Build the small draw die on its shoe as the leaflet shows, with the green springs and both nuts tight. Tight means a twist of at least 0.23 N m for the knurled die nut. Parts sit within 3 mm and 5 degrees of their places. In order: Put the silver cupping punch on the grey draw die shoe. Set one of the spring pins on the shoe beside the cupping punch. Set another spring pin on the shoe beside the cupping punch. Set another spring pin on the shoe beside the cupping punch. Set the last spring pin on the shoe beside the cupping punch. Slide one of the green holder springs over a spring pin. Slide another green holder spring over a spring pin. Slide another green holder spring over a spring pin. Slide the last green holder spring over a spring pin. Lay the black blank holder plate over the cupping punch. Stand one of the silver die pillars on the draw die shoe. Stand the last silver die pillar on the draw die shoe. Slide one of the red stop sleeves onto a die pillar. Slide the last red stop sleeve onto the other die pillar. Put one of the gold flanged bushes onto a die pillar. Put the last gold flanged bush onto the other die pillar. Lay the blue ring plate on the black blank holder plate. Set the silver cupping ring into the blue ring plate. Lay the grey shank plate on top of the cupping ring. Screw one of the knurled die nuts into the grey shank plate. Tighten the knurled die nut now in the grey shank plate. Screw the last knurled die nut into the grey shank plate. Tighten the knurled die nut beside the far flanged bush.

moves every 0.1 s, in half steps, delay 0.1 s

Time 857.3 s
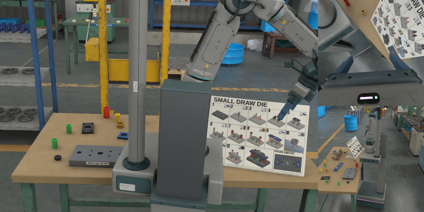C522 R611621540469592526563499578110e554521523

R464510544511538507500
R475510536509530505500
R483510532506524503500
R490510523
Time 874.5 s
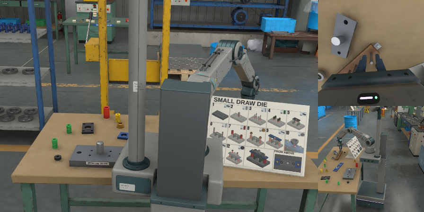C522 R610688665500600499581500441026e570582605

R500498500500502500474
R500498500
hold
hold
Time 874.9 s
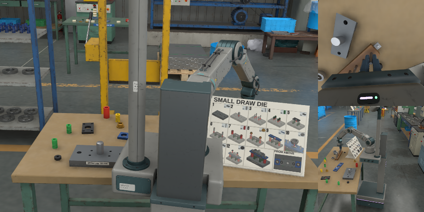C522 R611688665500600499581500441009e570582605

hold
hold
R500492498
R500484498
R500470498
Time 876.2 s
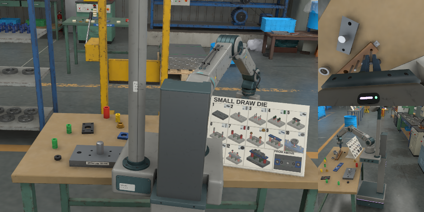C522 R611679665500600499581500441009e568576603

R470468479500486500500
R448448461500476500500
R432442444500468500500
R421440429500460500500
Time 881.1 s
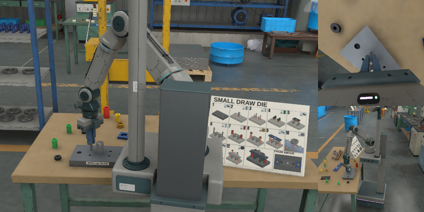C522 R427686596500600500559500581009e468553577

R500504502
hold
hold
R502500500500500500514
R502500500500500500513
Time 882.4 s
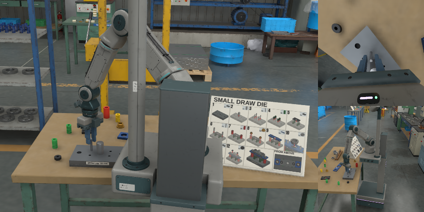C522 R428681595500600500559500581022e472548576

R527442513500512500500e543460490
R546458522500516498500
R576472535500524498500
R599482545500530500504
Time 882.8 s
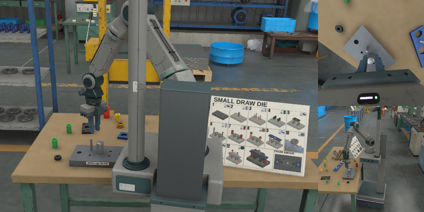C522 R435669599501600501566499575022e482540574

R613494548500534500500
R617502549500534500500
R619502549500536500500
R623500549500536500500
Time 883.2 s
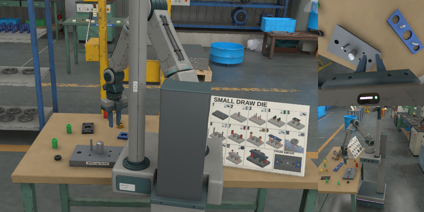C522 R458668609500600501583499556026e494536577

R627496548500534500500
R629494550500534500500
R627494548500534500500
R625494547500534498500
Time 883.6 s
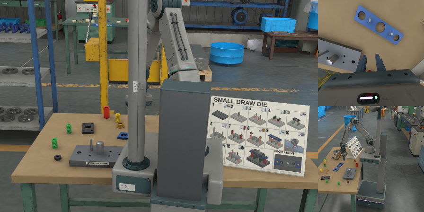C522 R481668618500600501593500536026e505535580

R627494550500532498500
R628492554500532500500
R630494556500532500500
R628496554500532500500
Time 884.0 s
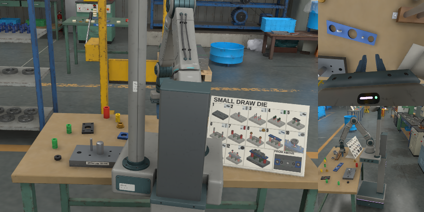C522 R511666631500600500600500510026e522535584

R623500553500530500500
R621502551500530500500
R621500549500530498500
R621496547500530498500
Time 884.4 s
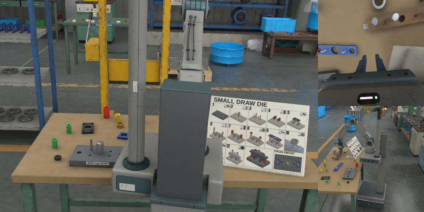C522 R537666642500600500599500487026e534540589

R625496545500528500500
R629500544502528500500
R629500546502528500500
R625500545500528500500
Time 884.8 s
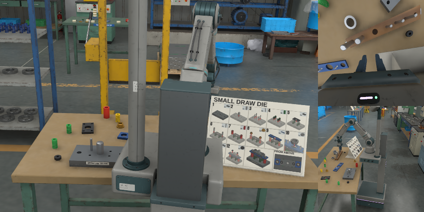C522 R564666652500600500594500467026e546547594

R622504541500528500500
R618510535500526498500
R603518528502522498500
R585522524502518500500
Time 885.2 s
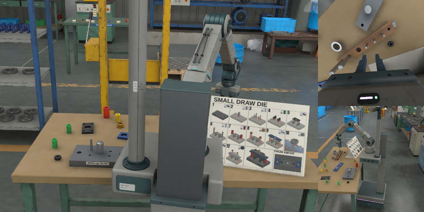C522 R589667661500600499586499449026e557559599

R562530518500514500500
R541534512500510500500
R519528508
R506516503502502498500
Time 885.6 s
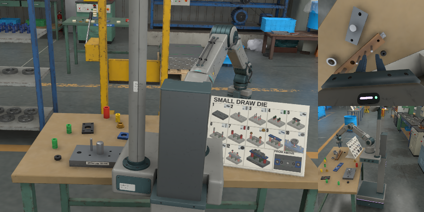C522 R601673664500600499581500441026e563568602

R500508500
hold
R500500500
hold
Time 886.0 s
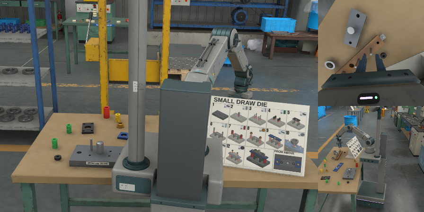C522 R601675664501600500581499441026e563569603

R500500500
R498510500
R498522498
R496534500
R498540500
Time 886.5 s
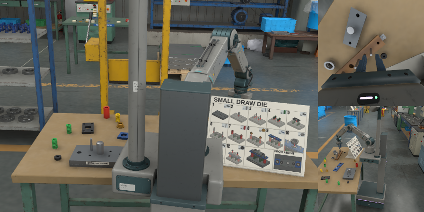C522 R601678664501600500581499441026e563571604

R500536500
R502530500
R500524500
R500520502
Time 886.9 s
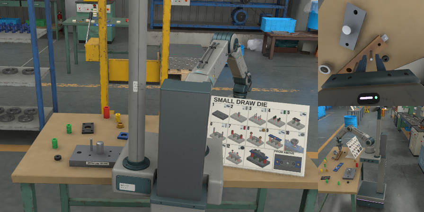C522 R601685664500600500581499441026e564575605

R500514500
R500508500
hold
hold
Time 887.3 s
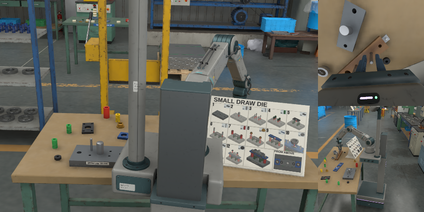C522 R601688664501600500581499441026e564577606

R500500500500500500474
hold
hold
hold
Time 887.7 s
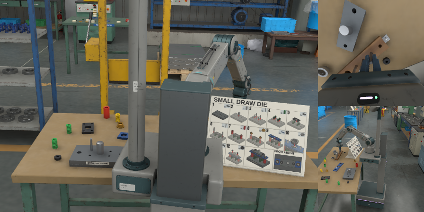C522 R601688665501600500581499441009e564577606

hold
hold
R498492502
R498482502
R500466502
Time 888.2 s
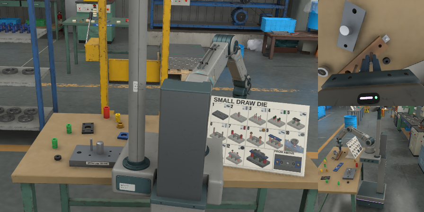C522 R600686665501600499581499441009e564576605

R500458500
R500464500
R500476500
R500488500
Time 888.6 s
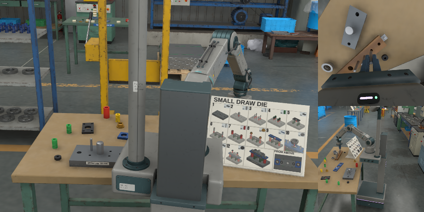C522 R600679665501600500581499441009e563571604

hold
hold
hold
R489484493500494500500
R474466480500486500500
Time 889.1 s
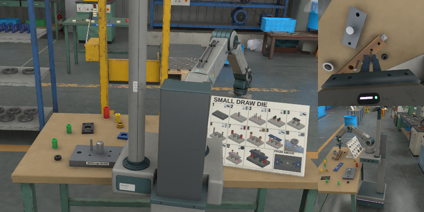C522 R600679665500600500581499441009e563571604

R458446462500476500500
R449436445500466500500
R435434426498460500500
R422440415498458500500
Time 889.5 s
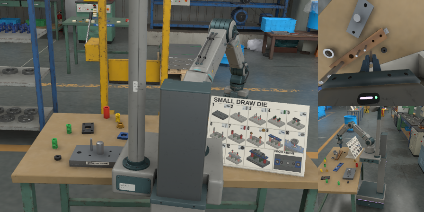C522 R591667655501600500591499458009e557552594

R409454426498460500500
R400470443498460502500
R388488460498460502500
R377500469498460500500
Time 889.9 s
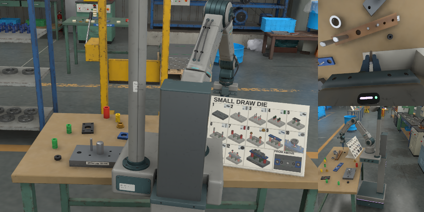C522 R575659642501600500599499483009e550540584

R367506478500460500500
R366510484500462500500
R370512486500464500500
R372514482498466500500
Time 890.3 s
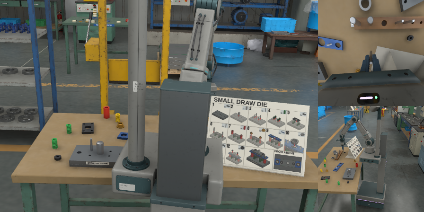C522 R548660637501600500599499512009e539535581

R375518476500468502500
R378520465500468502500
R381522457500470500500
R383522453500472500500
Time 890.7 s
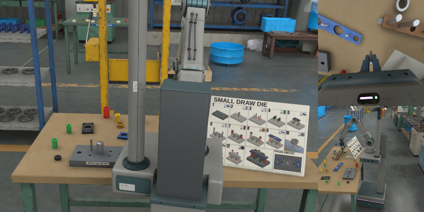C522 R522664631501600500593499536009e528534582

R382520443500474500500
R383516435500476502500
R385512432500476502500
R388510436498478500500
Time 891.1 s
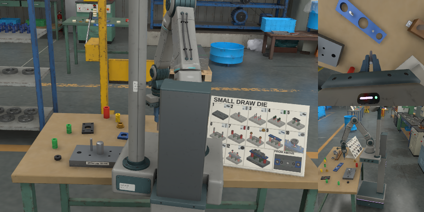C522 R497668619501600501585499553009e515533581

R386508440498480500500
R386506442500480500500
R390508446500482500500
R395510450500484502500
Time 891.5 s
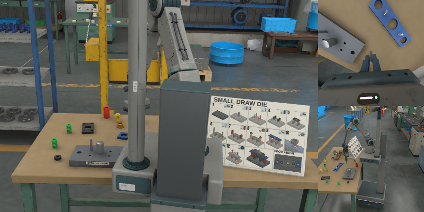C522 R470670605501600501574499567009e496535576

R410516458500488502500
R427520467500490500500
R446526477500492500500
R464532485500492500500
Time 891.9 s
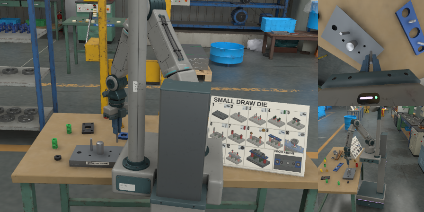C522 R452674596501600501568499574009e484539574

R481528494
R494520499
R498510500
hold
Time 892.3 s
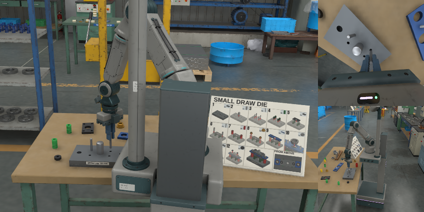C522 R449679595501600501566499575009e480542575

hold
hold
R502508500
R502516500
R500518500
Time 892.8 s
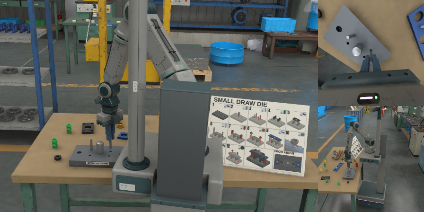C522 R449680595501600501566499575009e479543576

R500514500
R500512500
R500512502
R500516502
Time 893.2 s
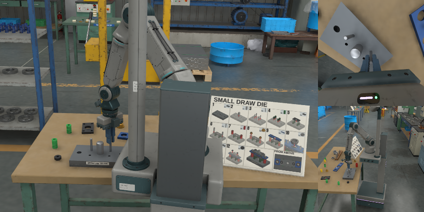C522 R449683595501600501566499575009e477545577

R500518500
R500516500
R500510502
R500506502
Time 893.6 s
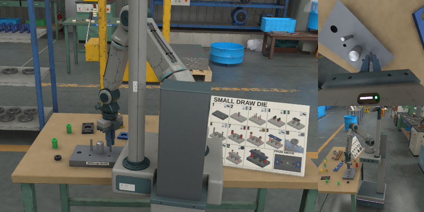C522 R449687595501600501566499575009e476548579

hold
hold
R500504502500500500514
R500504502500500502513
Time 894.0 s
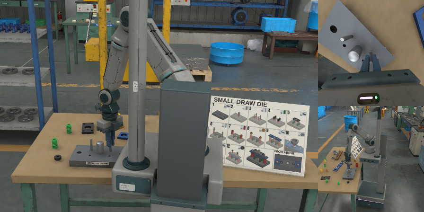C522 R448687595501600500566499575014e476548579

R502502500
hold
hold
hold
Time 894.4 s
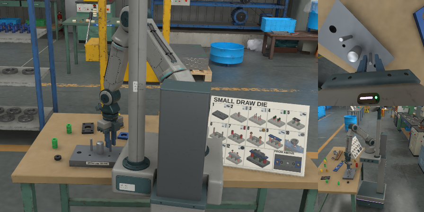C522 R449687595500600500566500575022e476548579

R500476498
R500452498
R502434500500502500500
R506432503500506500500
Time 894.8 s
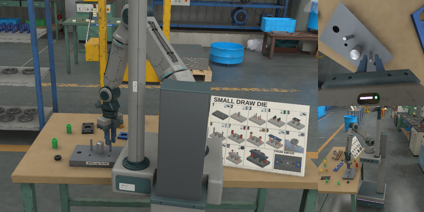C522 R449681595500600501566500575022e481542576

R521442512500512500500
R542458520500518498500
R571472533500524498500
R595480545500530500504
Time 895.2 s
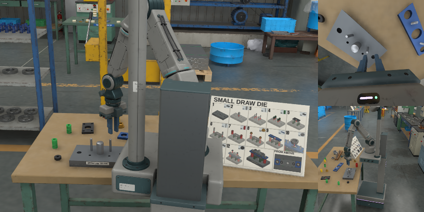C522 R455670598501600501573499568022e490535573

R613490550498534500500
R621498551500536500500
R626498554500536500500
R626492560500536500500
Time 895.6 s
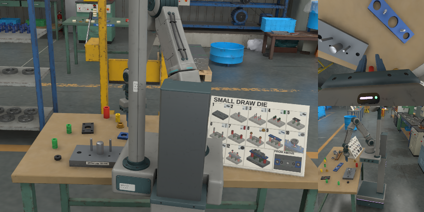C522 R478668609500600500588500548026e504533577

R624494563500536500500
R620498563500536500500
R618500559500534498500
R620498555500534498500
